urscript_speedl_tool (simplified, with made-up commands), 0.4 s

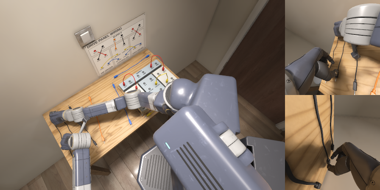R -548 938 356, -50 59 63, -78 0 -62, 9, tips 15 30 124, 15 65 125, 7 43 74, -10 40 66, -21 39 59. L -376 873 177, 1 100 2, 98 -1 -20, 10, tips 15 -29 124, 16 -65 126, 6 -44 74, -10 -40 66, -22 -39 60. Base. Camera 957, -3 89 45, 100 3 0

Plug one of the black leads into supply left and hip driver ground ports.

right: speedl(in_tool([0.020, 0.000, 0.012, 0.01, 0.00, 0.01]), a=5)
right: rq_move(255)
right: set_thumb([0.000, 0.009, 0.000])
right: set_index([0.002, -0.011, 0.000])
right: set_middle([0.000, 0.000, 0.000])
right: set_ring([0.000, 0.000, 0.000])
right: set_little([0.000, 0.000, 0.000])
left: speedl(in_tool([0.000, 0.000, 0.000, 0.00, 0.00, 0.00]), a=5)
left: rq_move(227)
left: set_thumb([0.000, 0.000, 0.000])
left: set_index([0.000, 0.000, 0.000])
left: set_middle([0.000, 0.000, 0.000])
left: set_ring([0.000, 0.000, 0.000])
left: set_little([0.000, 0.000, 0.000])
set_base([0.000, 0.000, 0.000])
